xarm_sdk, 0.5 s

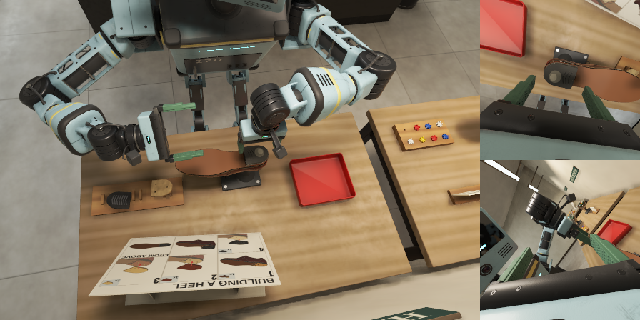R 455 -122 1144, 2 100 6, 70 3 -72, 110. L 468 48 1035, 0 0 -100, 1 -100 0, 90. Base. Camera 787 -106 1751, -37 12 -92, 17 98 6
right.set_servo_cartesian([454.7, -121.7, 1144.0, -85.2, -44.1, -4.5])
right.set_gripper_position(850)
left.set_servo_cartesian([468.5, 47.8, 1034.6, -179.8, 0.1, 0.6])
left.set_gripper_position(696)
base.move(0.0, 0.0, 0.0)

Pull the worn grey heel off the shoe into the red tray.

right.set_servo_cartesian([447.3, -76.9, 1083.3, -126.4, -58.5, 37.9])
left.set_servo_cartesian([468.4, 47.9, 1034.5, -180.0, 0.0, 0.6])
base.move(-0.2, 0.0, 0.0)
